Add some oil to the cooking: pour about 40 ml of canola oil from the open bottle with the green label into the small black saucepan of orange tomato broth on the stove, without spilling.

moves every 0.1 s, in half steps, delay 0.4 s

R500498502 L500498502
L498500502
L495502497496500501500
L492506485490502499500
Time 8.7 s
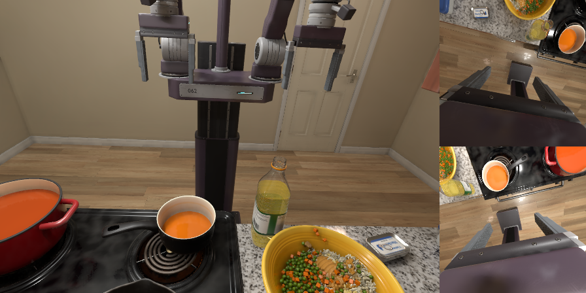C529 R467537403500600500400500498110e460457465 L561539407500600500400500498110e554457469

L486510472484504500500
L478514463476504502500
L473514451470504502500
L469512444466504501500
L467508438460504502500
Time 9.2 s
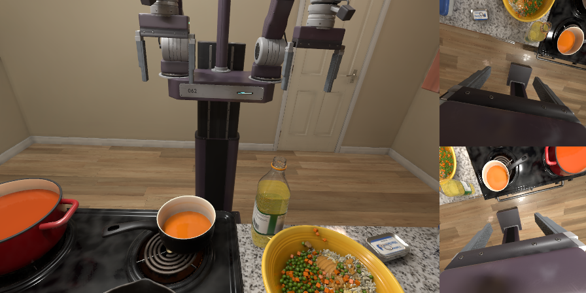C529 R467537403500600500400500498110e460457465 L560539405500600497400500498110e553457469

L462502437454504505500
L460494437452504503500
L461484441450502503500
L462472447448502504500
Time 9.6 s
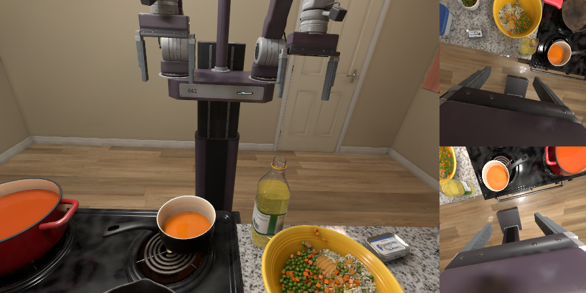C529 R467537403500600500400500498110e460457465 L555543395499597478400499502110e552456470

L465462457446500504500
L471454466446498504500
L476446477448498502500
L480440489452498501500
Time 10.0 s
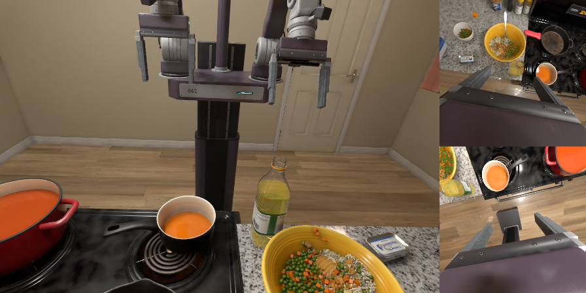C529 R467537403500600500400500498110e460457465 L547543381496585448400498504110e550455473

L486440498456498500500
L491442505458498500500
L494444511462498500500
L498450514468498501500
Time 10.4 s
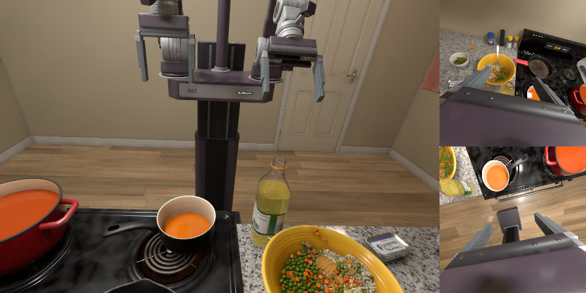C529 R467537403500600500400500498110e460457465 L541534373496560420400498504110e549454477

L500458516474498500500
L500466514480498499500
L500476512486498500500
hold
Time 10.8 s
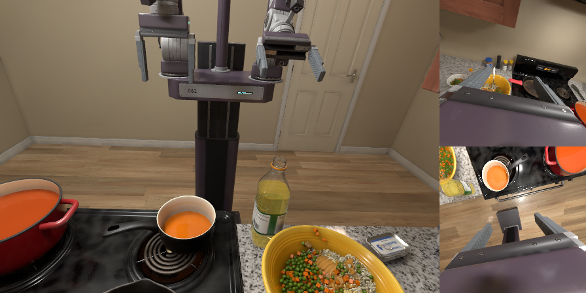C529 R467537403500600500400500498110e460457465 L539522373497533406400499503110e548453481

L501496504
hold
hold
hold
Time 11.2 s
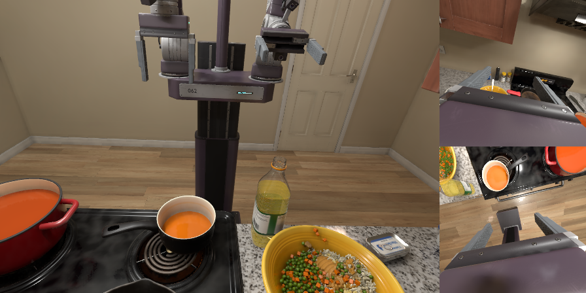C529 R467537403500600500400500498110e460457465 L539515376499518402400500501110e548453482

hold
hold
L501496504
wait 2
L498500502
hold
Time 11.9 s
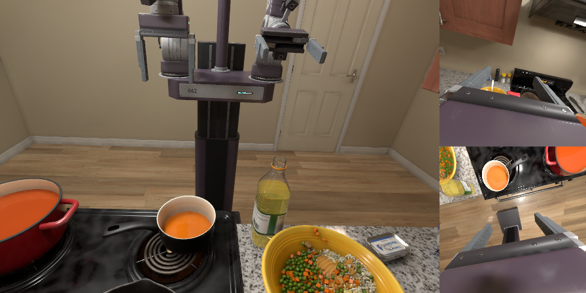C529 R467537403500600500400500498110e460457465 L539514376499518402400500501110e548453483

hold
R498502502 L500500502
R501506504e500508502 L500506502e500508498
R501514504e500516502 L500514502e500516500
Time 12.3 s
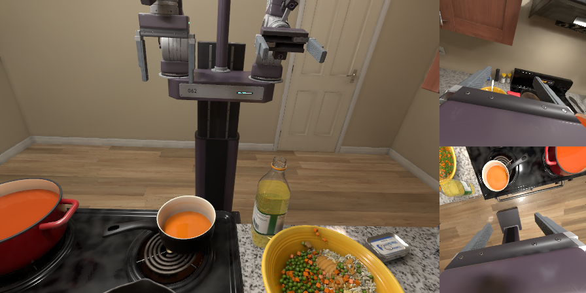C529 R467537403500600500400500498110e460457465 L539514376499518402400500501110e548453483

R500520502e500524500 L500520502e500524502
R500526502e500528500 L500524502e500528502
R500532502e500534500 L500532502e500534500
R500538502e500540500 L500538502e500540498
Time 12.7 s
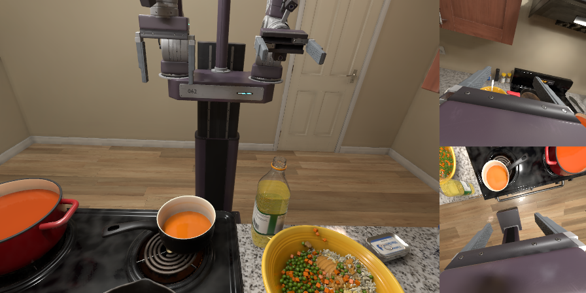C529 R467538403500600500400500498110e460458465 L539515376499518402400500501110e548453483

R500544502e500542500 L500544502e499544496
R500550502e500544498 L500550502e499544490
R500550502e500542498 L500550502e499544490
R500544502e500542500 L500544502e499542496
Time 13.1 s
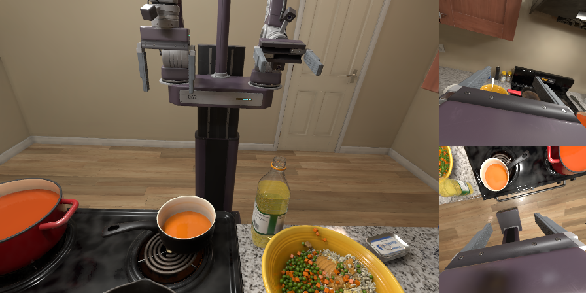C529 R467544403500600500400500498110e460464465 L539521376499518402400500501110e548459483

R500538502e500542502 L501538504e500542502
R498540502e500542500 L501540504e500542500
R498538502e500542500 L501540504e500542500
R500540502e500542500 L500540502e500542500
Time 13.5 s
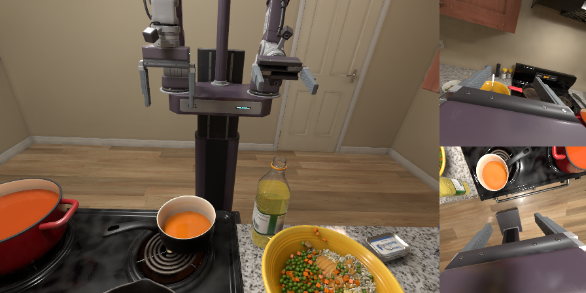C529 R467554403500600500400500498110e460473465 L539531376499518402400500501110e548468481

R500540502e500542500 L500540502e500542498
R500540502e500542500 L500540502e500542498
R500538502e500542500 L500538502e500542502
R500540502e500542500 L500540502e500542500
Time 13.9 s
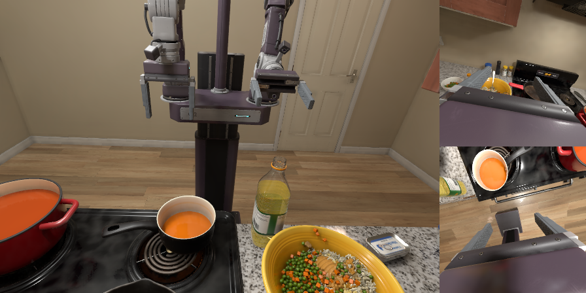C529 R467564403500600500400500498110e460482465 L539541376499518402400500501110e548477481

R500540502e500542500 L500540502e500542500
R500540502e500542500 L498538502e500542500
R500538502e500542500 L498538502e500542502
R500542502e500542500 L500542502e500542498
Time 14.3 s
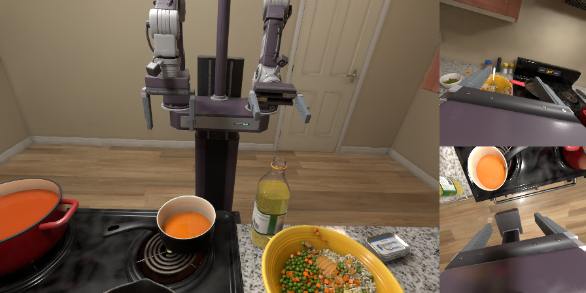C529 R467573403500600500400500498110e460490465 L539550376499518402400500501110e548486481

R500542502e500542500 L500542502e500542498
R500540502e500542500 L500540502e500542500
R500538502e500542500 L500538502e500542500
R500538502e500542500 L500538502e500542500
